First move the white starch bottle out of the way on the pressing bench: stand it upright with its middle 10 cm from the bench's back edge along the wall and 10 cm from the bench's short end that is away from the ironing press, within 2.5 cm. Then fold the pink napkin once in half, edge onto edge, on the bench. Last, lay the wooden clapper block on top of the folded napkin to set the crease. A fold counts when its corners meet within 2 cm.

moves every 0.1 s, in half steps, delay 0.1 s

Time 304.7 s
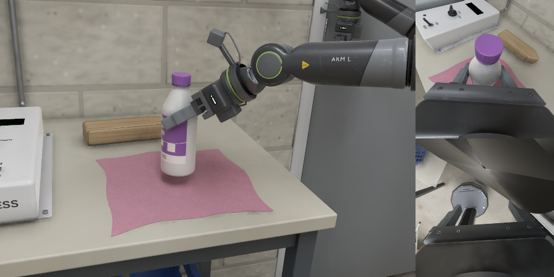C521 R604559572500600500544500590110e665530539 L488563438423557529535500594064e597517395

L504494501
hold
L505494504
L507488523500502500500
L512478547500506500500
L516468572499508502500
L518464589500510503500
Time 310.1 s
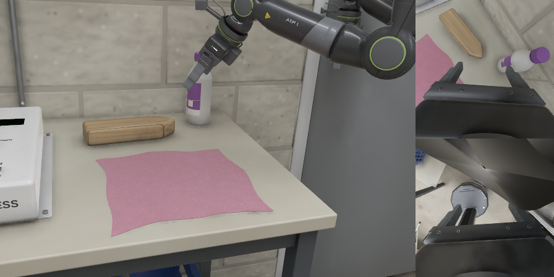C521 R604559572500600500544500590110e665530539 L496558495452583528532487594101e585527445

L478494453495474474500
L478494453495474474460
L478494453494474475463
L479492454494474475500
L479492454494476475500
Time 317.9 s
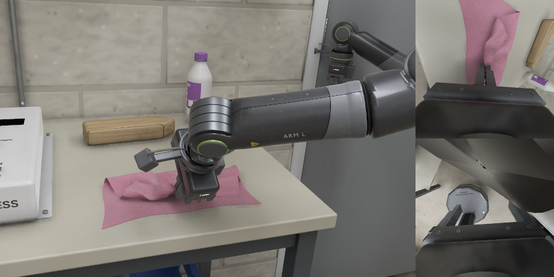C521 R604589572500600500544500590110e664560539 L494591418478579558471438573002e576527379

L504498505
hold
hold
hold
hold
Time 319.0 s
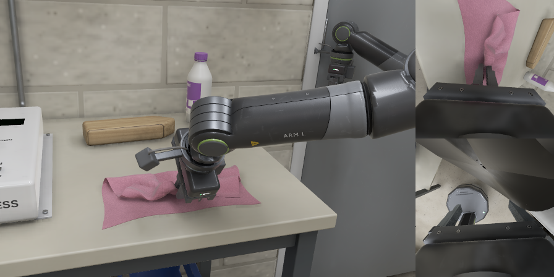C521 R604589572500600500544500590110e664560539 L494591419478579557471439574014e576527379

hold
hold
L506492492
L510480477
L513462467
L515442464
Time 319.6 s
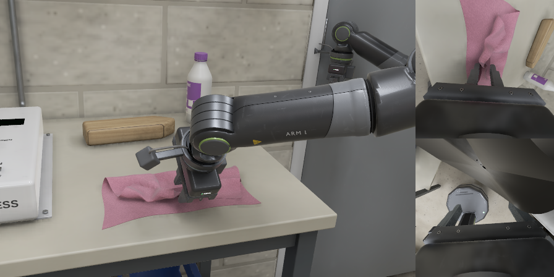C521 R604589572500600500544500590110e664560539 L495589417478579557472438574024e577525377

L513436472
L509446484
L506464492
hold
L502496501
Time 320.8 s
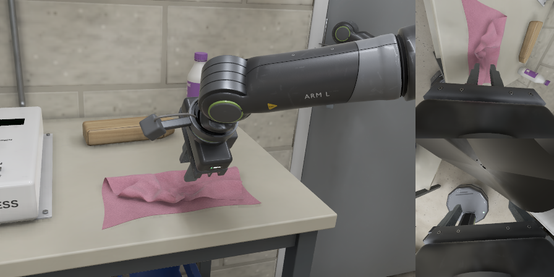C521 R604589572500600500544500590110e664560540 L497575410478579557471438574024e579511367

hold
hold
L499500504493512500512
L496502512486524499500
L494504515481528498500
L494506515480530500500
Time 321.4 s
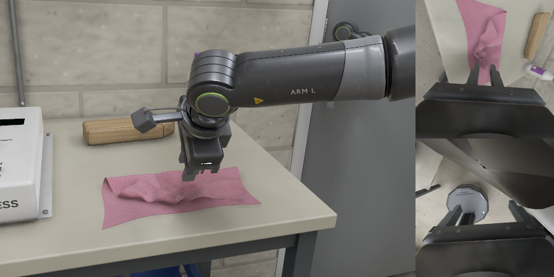C521 R604589572500600500544500590110e664560539 L496576411485583554480444580024e576513369

L495504514480530500500
L496504515480530497500
L496504515480530497500
L495504514480530500500
L493504512481530498500
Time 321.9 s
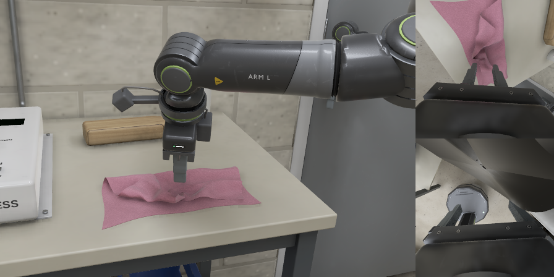C521 R604589572500600500544500590110e665560539 L494578415500592539505461592036e567519379

L493502512480530497500
L493502512480530497500
L493504512480530497500
L493504512480530497500
L493502512480530497500
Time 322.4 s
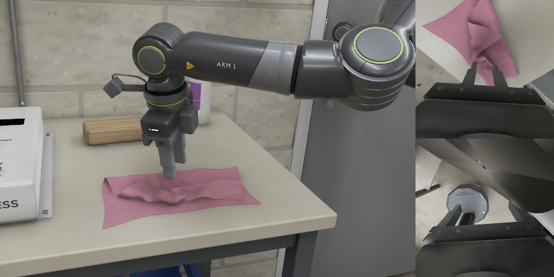C521 R604589572500600500544500590110e665560539 L491580418512597519531478592036e558525391

L493502512480530497500
L493504510480530497500
L493502510480530497500
L492502511481530495500
L492502511481530495500
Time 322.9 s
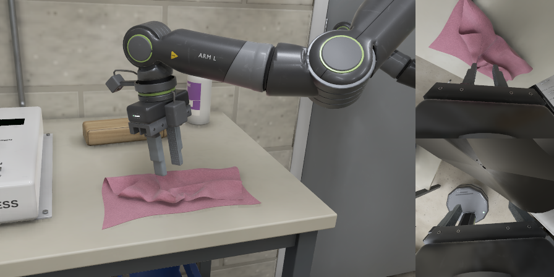C521 R604589572500600500544500590110e665560539 L488581421517598496556493582036e551529404

L492500511478530496500
L492500511478530496500
L492502511479528494500
L493500510479528494500
L490498510479528494500
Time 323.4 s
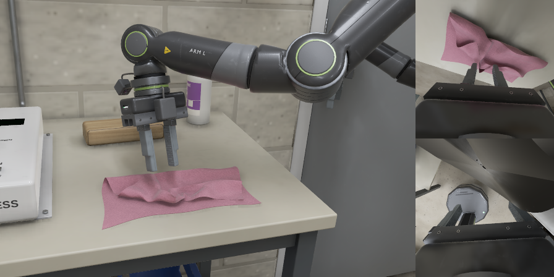C521 R604589572500600500544500590110e665560539 L485582424519594472577503563036e546531418

L490500510479528494500
L489500512479530494500
L490500510478530493500
L490500510478528493500
L490500510478526493500
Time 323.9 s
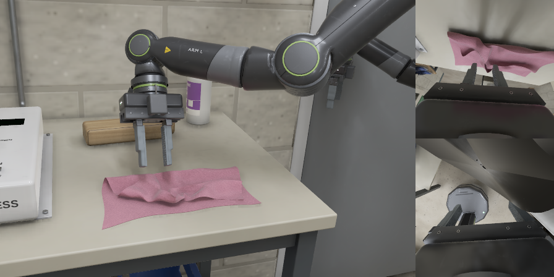C521 R604589572500600500544500590110e665560539 L482582426514585449592508538036e544533431

L490498510478526493500
L490498510478528493500
L490498510478528493500
L490498510477526490500
L492500511477526490500
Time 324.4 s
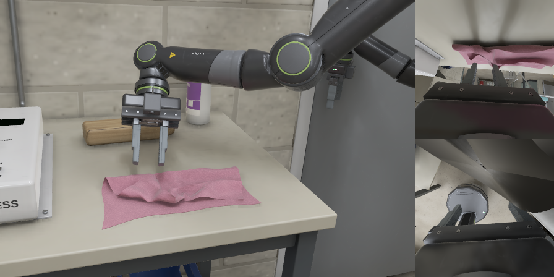C521 R604589572500600500544500590110e665560539 L478583429504571430599506512036e545534442

L492500511479524491500
L492498507482518494500
L496496505490510497500
hold
hold
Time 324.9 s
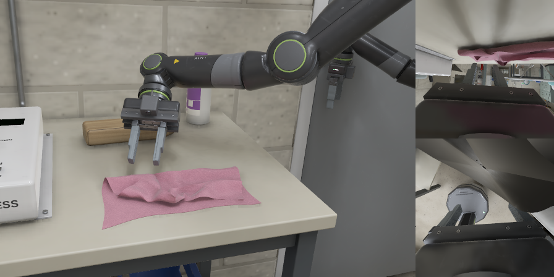C521 R604589572500600500544500590110e665560539 L475583431496560420600500495036e545534449

hold
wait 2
L503508490503496500500
L503520480504492501500
L501524476506490502500
L503524477507490500500
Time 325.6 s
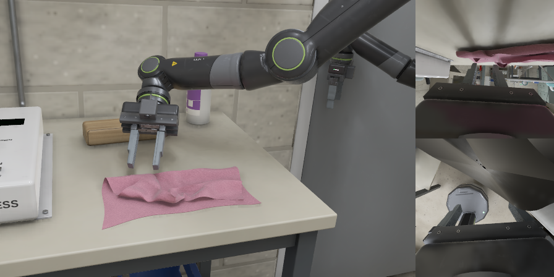C521 R604589572500600500544500590110e665560539 L476585429499561421600500498036e544533449

L503522480504492501500
L502516484503494500500
L502506491503496500500
hold
hold
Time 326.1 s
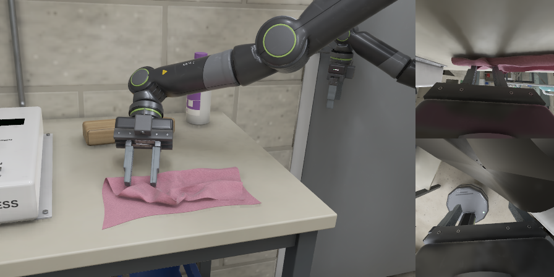C521 R604589572500600500544500590110e665560539 L475591424504564424600500505036e539527449

L504496501500500500490
L504498501500500500490
L504496501500500500490
L506496499500500500490
L506496499500500500490
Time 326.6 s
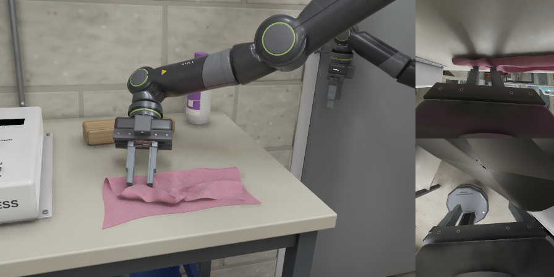C521 R604589572500600500544500590110e665560539 L475591424504564424600500505026e538527449

L506496499499500502490
L504496501500500503492
L504498501502500501492
L503496500500500500495
hold
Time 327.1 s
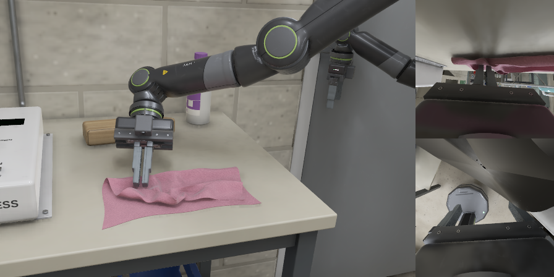C521 R604589572500600500544500590110e665560539 L475591424504565424600500505005e539528448

L504494501
L505484496
L505474494
L505478494
hold
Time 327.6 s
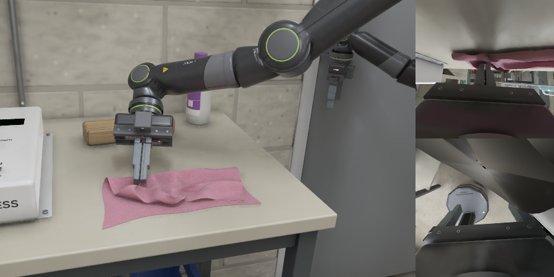C521 R604589572500600500544500590110e665560539 L475589423504565424600500505002e540530446

hold
hold
L502492494512502504500
L500484487525504507500
L500480480531504509500
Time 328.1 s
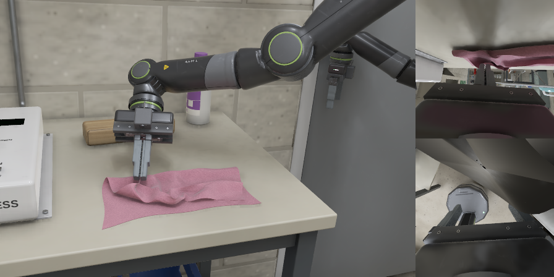C521 R604589573500600500544500590110e665560539 L475587423503567426600501505002e542532443

L500480480533506510500
L500482483534506508500
L499482484532506507500
L498484483531506509500
L497486480533504510500
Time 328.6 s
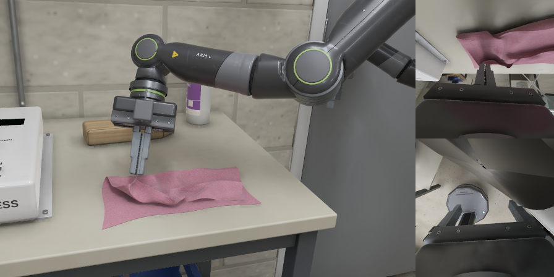C521 R604589572500600500544500590110e665560539 L474583417493586450600508501002e548535423

L497488480534504508500
L496490479534506508500
L495490481533506510500
L495492481533506510500
L495494481534506508500
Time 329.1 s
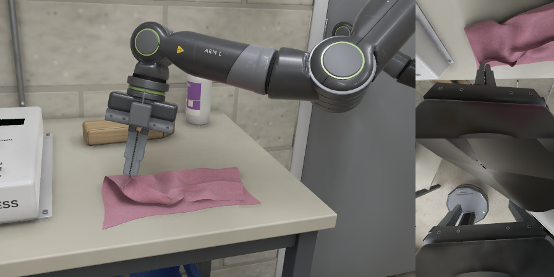C521 R604589572500600500544500590110e665560539 L473580412483596479599517500002e553530404

L496496479534506508500
L496498479533506510500
L495498481533506510500
L493500480534506508500
L493504480534504508500
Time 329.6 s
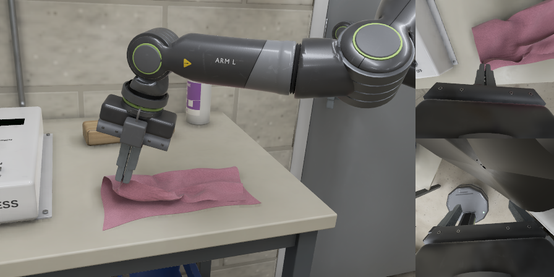C521 R604589572500600500544500590110e665560539 L470580406475596511597526501001e557523389

L492506481533504510500
L493506482533506510500
L495506484530506510500
L495504486524504508500
L498502493514502505500
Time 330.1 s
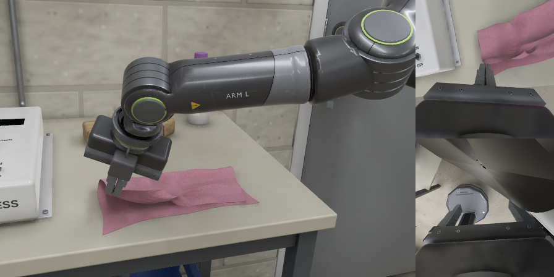C521 R604589572500600500544500590110e665560539 L468582400468585541594533505001e557519386

hold
L503496502500500500500
hold
hold
hold
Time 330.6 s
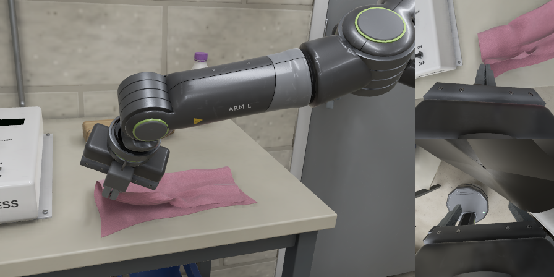C521 R604589572500600500544500590110e665560539 L467582399467582547594534507001e555519387

L509498492499498502500
L516496482498494503500
L519496479498494506500
L516498482498496506500
L510498490
